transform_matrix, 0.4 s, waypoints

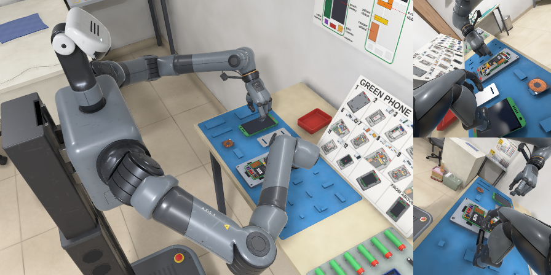R 512 -123 34, -6 -1 -100, 11 99 -1, 20, tips 17 21 108, 26 70 110, 6 44 66, -13 41 59. L 583 124 86, 0 0 -100, -11 99 0, 22, tips 17 -19 108, 26 -73 110, 6 -44 75, -13 -40 67. Base. Camera 71 -788 981, 23 69 -69, 91 -41 -11
right matrix: -0.992 0.106 -0.061 0.512 0.107 0.994 -0.008 -0.123 0.060 -0.015 -0.998 0.034; gripper: 0.020; thumb: 0.017 0.021 0.108; index: 0.026 0.070 0.110; middle: 0.006 0.044 0.066; ring: -0.013 0.041 0.059
left matrix: -0.994 -0.112 0.000 0.583 -0.112 0.994 0.001 0.124 0.000 0.001 -1.000 0.086; gripper: 0.022; thumb: 0.017 -0.019 0.108; index: 0.026 -0.073 0.110; middle: 0.006 -0.044 0.075; ring: -0.013 -0.040 0.067
base: 0.000 0.000 0.000

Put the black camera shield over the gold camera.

right matrix: -0.986 0.153 -0.060 0.464 0.153 0.988 0.000 -0.068 0.059 -0.009 -0.998 0.032; gripper: 0.005; thumb: 0.017 0.023 0.107; index: 0.026 0.065 0.108
left matrix: -0.994 -0.112 0.001 0.583 -0.112 0.994 0.002 0.125 -0.001 0.002 -1.000 0.086; gripper: 0.023; index: 0.026 -0.072 0.110; middle: 0.006 -0.043 0.074; ring: -0.013 -0.041 0.066
